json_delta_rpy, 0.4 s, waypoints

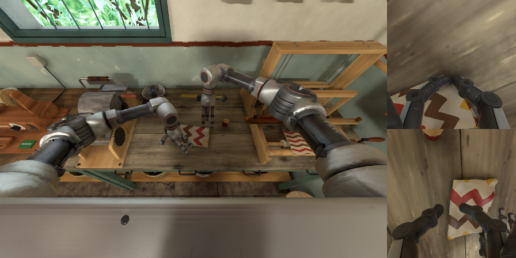R 599 -75 981, -21 1 -98, -98 2 21, 23, tips 0 -21 145, 23 102 129, 0 20 146, -23 102 129. L 480 105 899, -1 -1 -100, 58 81 -2, 0, tips 0 9 145, 23 -103 129, 0 -8 147, -23 -103 129. Base. Head 0 56. Camera 121 0 1557, 56 0 -83, 0 -100 0

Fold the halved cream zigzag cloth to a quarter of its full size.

{"right": {"position": {"x": 1.1, "y": -0.7, "z": 0.4}, "thumb": {"thumb_x": 0.0, "thumb_y": -0.9, "thumb_z": -0.4}, "index": {"index_x": 0.0, "index_y": -0.3, "index_z": 0.5}, "middle": {"middle_x": 0.0, "middle_y": 0.1, "middle_z": 0.1}, "ring": {"ring_x": 0.0, "ring_y": -0.1, "ring_z": 0.1}}, "left": {"position": {"x": 0.0, "y": 0.0, "z": 2.0}, "rotation": {"roll": -0.6, "pitch": 0.7, "yaw": -0.1}, "thumb": {"thumb_x": 0.0, "thumb_y": -10.4, "thumb_z": -2.9}, "index": {"index_x": 0.0, "index_y": 6.0, "index_z": 5.0}, "middle": {"middle_x": 0.0, "middle_y": 14.4, "middle_z": -4.9}, "ring": {"ring_x": 0.0, "ring_y": 5.0, "ring_z": 4.0}}, "base": {"forward": 0.0, "left": -0.2, "turn_left": 0.0}}
